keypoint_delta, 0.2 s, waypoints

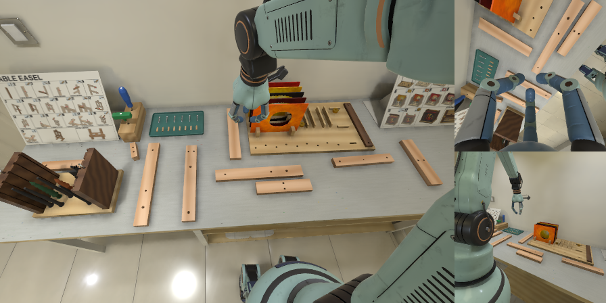R 55 414 393, -1 98 17, 2 17 -98, 23, tips 0 -19 147, 17 10 146, -17 10 147. Base. Camera 742, 0 84 55, 100 0 0

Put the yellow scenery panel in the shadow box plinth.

R500500499500500496500499504t500500500i500499500m500500500 B504470500
